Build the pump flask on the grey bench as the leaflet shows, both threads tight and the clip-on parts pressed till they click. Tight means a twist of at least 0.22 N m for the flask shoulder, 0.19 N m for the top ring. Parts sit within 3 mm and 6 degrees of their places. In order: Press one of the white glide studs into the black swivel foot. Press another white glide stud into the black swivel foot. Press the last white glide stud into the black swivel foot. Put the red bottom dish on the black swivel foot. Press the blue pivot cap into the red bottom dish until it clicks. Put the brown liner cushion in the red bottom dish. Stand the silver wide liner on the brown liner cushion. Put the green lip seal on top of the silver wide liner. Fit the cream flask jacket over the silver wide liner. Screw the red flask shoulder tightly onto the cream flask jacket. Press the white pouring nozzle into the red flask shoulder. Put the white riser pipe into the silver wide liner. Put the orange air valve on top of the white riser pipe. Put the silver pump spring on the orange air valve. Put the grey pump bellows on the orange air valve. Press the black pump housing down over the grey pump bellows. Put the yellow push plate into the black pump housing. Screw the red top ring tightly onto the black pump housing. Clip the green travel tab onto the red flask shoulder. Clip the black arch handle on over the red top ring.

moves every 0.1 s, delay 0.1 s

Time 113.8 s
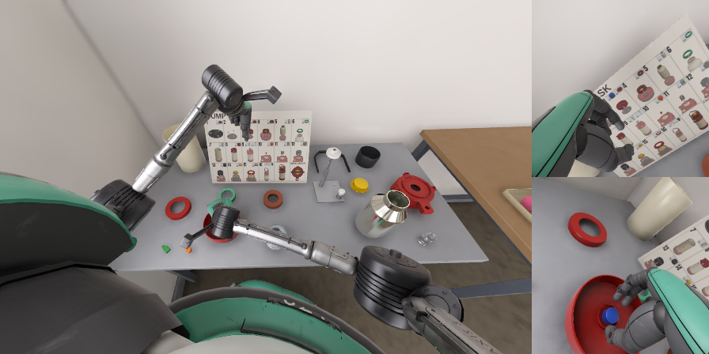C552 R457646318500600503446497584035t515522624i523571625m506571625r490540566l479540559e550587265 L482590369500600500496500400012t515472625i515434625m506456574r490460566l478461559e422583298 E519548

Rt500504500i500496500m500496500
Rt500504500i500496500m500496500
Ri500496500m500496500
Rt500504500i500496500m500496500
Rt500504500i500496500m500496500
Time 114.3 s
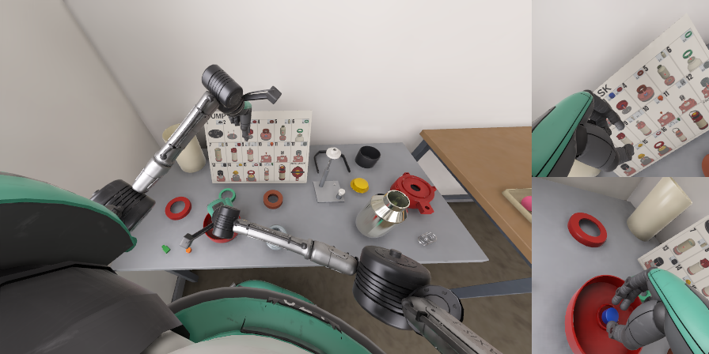C552 R457646318500600503446497584022t515528624i523565625m506565625r490540566l479539560e550587265 L482590369500600500496500400012t515472625i515434625m506456574r490460566l478461559e422583298 E519548

Ri500496500m500496500
Rt499504500i500496500m500496500
Rt499504500i500496500m500496500
Rt500504500i500496500m500496500
Rt500504500i500495500m500496500
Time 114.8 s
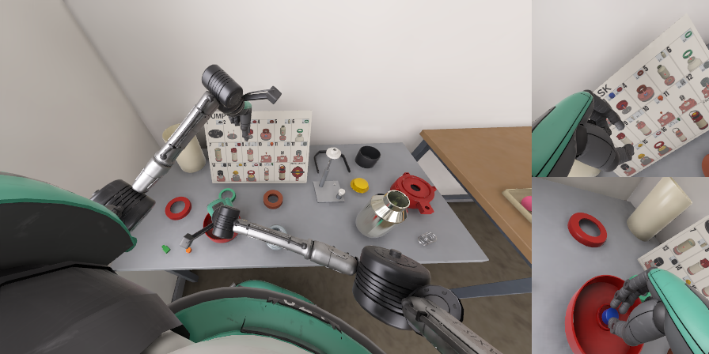C552 R457646318500600503446497584009t515534624i524558625m506558625r490540566l479539560e550587265 L482590369500600500496500400012t515472625i515434625m506456574r490460566l478461559e422583298 E519548

Rt500504500i500495500m500495500
Rt500504500i500495500m500495500
Rt500504500i500496500m500496500
Rt500504500
R500504500t500502499e500498502
